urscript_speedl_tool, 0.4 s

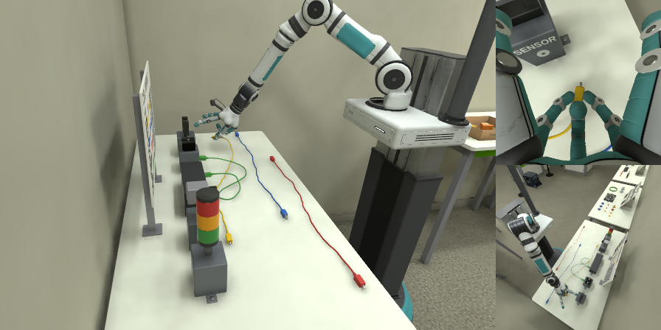R -118 534 1320, -55 84 5, 75 46 49, 87, tips 0 -119 127, 112 -36 129, 10 11 146, 12 -17 93, -13 -5 146. Base. Camera 597, 2 46 89, 100 -5 0

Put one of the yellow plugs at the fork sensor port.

speedl(in_tool([-0.027, -0.023, 0.004, 0.35, -0.22, -0.47]), a=5)
rq_move(138)
set_thumb([0.000, 0.000, 0.000])
set_index([0.000, 0.000, 0.000])
set_middle([0.000, 0.000, 0.000])
set_ring([0.000, 0.000, 0.000])
set_little([0.000, 0.000, 0.000])
set_base([0.000, 0.000, 0.000])
